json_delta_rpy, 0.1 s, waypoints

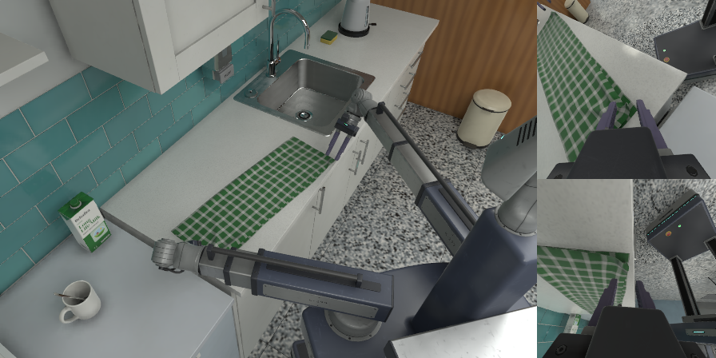R 695 -5 50, -37 50 -78, -81 -59 0, 32. L 338 496 48, 30 -53 -79, -93 0 -36, 34. Camera -328 482 1123, 66 -15 -74, -22 -98 0

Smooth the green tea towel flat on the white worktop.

{"right": {"position": {"x": -2.7, "y": 10.9, "z": -5.0}, "rotation": {"roll": -0.1, "pitch": 0.5, "yaw": 0.4}, "grip": 0.27}, "left": {"position": {"x": 13.5, "y": -8.2, "z": 0.0}, "rotation": {"roll": -1.8, "pitch": 5.6, "yaw": 8.0}, "grip": 0.29}}
